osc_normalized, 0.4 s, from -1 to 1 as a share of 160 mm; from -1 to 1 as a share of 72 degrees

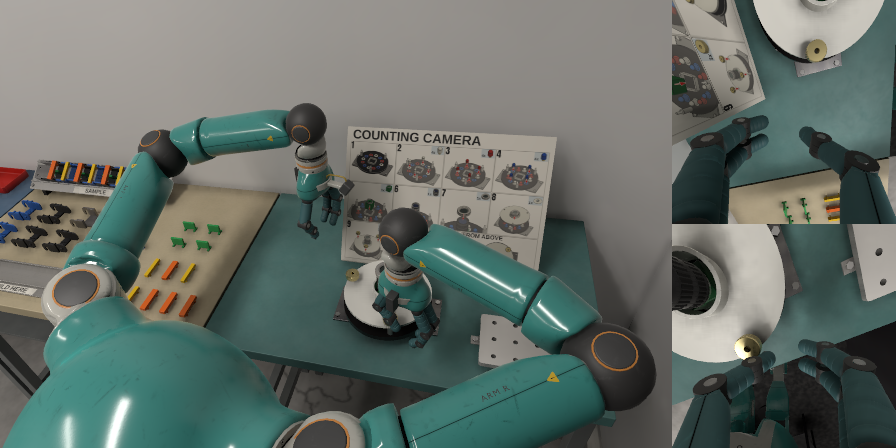R 405 -152 80, 1 0 -100, -1 -100 0, 24, tips 0 -18 143, 12 24 147, -12 24 146. L 511 100 141, 0 0 -100, -100 -4 0, 33, tips 0 26 145, 12 -25 147, -12 -25 147. Base. Camera -59 -406 789, 59 48 -65, 57 -82 -9

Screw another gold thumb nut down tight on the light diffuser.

[-0.026, 0.173, 0.000, 0.000, 0.000, 0.000, 0.48, 0.000, -0.033, 0.012, 0.000, 0.000, 0.000, 0.000, 0.000, 0.000, 0.000, 0.000, 0.000, 0.000, 0.000, 0.000, 0.47, 0.000, 0.000, 0.000, 0.000, 0.000, 0.000, 0.000, 0.000, 0.000, 0.000, 0.000, 0.000]
